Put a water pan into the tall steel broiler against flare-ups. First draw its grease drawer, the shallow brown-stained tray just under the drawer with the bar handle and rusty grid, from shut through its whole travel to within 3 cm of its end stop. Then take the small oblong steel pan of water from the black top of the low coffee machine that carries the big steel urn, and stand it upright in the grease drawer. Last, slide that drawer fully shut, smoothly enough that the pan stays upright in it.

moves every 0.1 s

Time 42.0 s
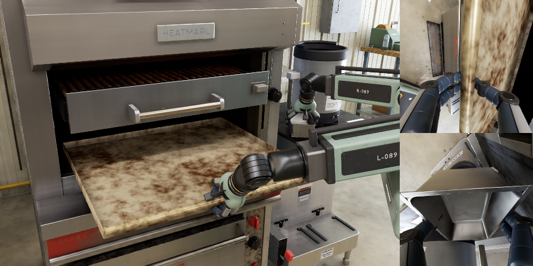C521 R608639653507587549401500515090t500447646i512553647m488555647e620584601 L510637482467570563467428561011t500517645i512489646m488489646e557590445

R507488475500523500500
R506487474500524500500
R504485473500524500500
R502484472500523500500
R501482471500523500500
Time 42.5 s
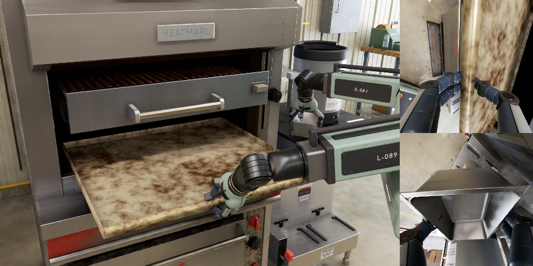C521 R611634643523587544412500547090t500447646i512553647m488555647e615581595 L510637482467570563467428561011t500517645i512489646m488489646e557590445

R499482469500523500500
R495482466500523500500
R492482461500523500500
R487480454500522500500
R483478448500521500500
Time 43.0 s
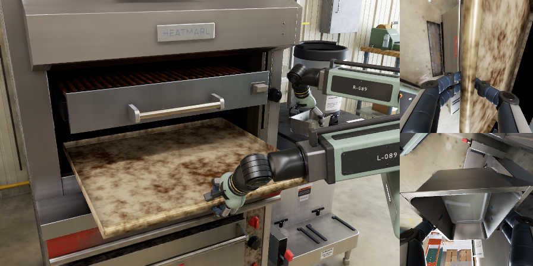C521 R610627630534587535429499571090t500447646i512553647m488555647e607575588 L510637482467570563467428561011t500517645i512489646m488489646e557590445

R478478445500517500500
R474480443500513500500
R471483442499508500500
R468486442
R466487443499498500500 Lt500482492m500518491
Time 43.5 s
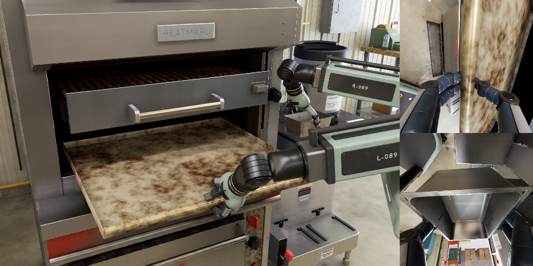C521 R600619605541587527446499584090t500447646i512553647m488554647e597569573 L510637482467570563467428561011t500517645i512489646m488489646e557590445

R463488444499494500500
R461490446499490500500
R458494447499488500500
R456497450499486500500
R453498454500486500500
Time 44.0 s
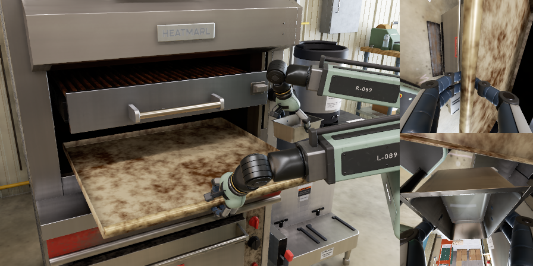C521 R583616582537587532436499577090t500447646i512553647m488554647e585567554 L510637482467570563467428561011t500517645i512489646m488489646e557590445

R451498457500486500500
R448497460499487500500
R448498461499488500500
R448499461499490500500
R450501461500492500500
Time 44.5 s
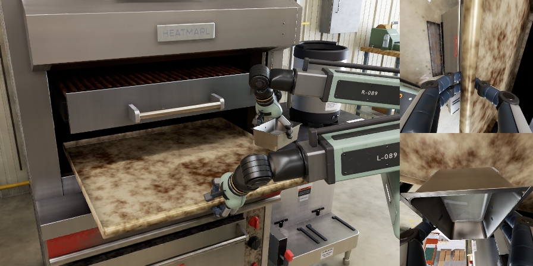C521 R562616565531587538423500564090t500447646i512553647m488554647e569567538 L510637482467570563467428561011t500517645i512489646m488489646e557590445

R452502461500494500500
R456506463500495501500
R461511467500496501500
R470518476
R479524484
